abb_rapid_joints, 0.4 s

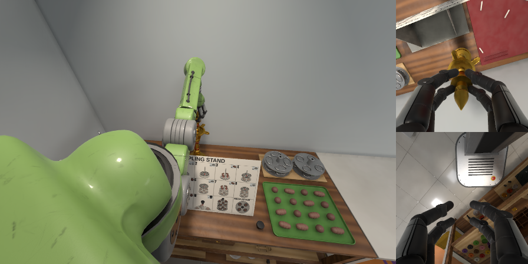R joints -10 -49 15 120 147 104 67, 192 -176 808, 0 0 -100, 0 100 0, 29, tips 18 -23 147, 18 23 146, -18 23 146, -18 -23 147. L joints 42 38 64 14 65 -154 -42, 490 570 1166, 0 0 -100, -42 91 0, 10, tips 18 12 147, 18 -14 147, -18 -21 147, -18 19 147. Torso joints 799. Base. Head 50 42. Camera 85 66 1653, 48 57 -67, 77 -64 0
T_ROB_R: MoveAbsJ [-10.3,-48.8,15.3,119.8,147.2,104.4,67.5], vmax, fine, tool0;
T_ROB_R: g_MoveTo 29.4;
T_ROB_R: Set_thumb [18.4,-22.8,146.6];
T_ROB_R: Set_index [18.4,22.6,146.3];
T_ROB_R: Set_middle [-18.4,22.6,146.3];
T_ROB_R: Set_ring [-18.4,-22.6,146.6];
T_ROB_L: MoveAbsJ [42.2,37.8,63.9,13.5,65.1,-153.9,-42.2], vmax, fine, tool0;
T_ROB_L: g_MoveTo 10.2;
T_ROB_L: Set_thumb [18.5,12.4,146.6];
T_ROB_L: Set_index [18.4,-13.9,146.7];
T_ROB_L: Set_middle [-18.4,-20.6,147.1];
T_ROB_L: Set_ring [-18.4,19.5,147.0];
Set_torso [799.4];
Set_base [0.0,0.0,0.0];
Set_head [49.9,42.0];

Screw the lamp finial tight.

T_ROB_R: MoveAbsJ [-10.4,-48.8,15.3,119.9,147.2,104.5,67.5], vmax, fine, tool0;
T_ROB_R: Set_thumb [18.4,-23.0,146.6];
T_ROB_R: Set_index [18.4,22.8,146.3];
T_ROB_R: Set_middle [-18.4,22.8,146.3];
T_ROB_R: Set_ring [-18.4,-22.7,146.5];
T_ROB_L: g_MoveTo 0.0;
T_ROB_L: Set_thumb [18.5,4.7,146.6];
T_ROB_L: Set_index [18.4,-6.0,146.8];
T_ROB_L: Set_middle [-18.4,-19.9,146.9];
T_ROB_L: Set_ring [-18.4,18.7,146.7];
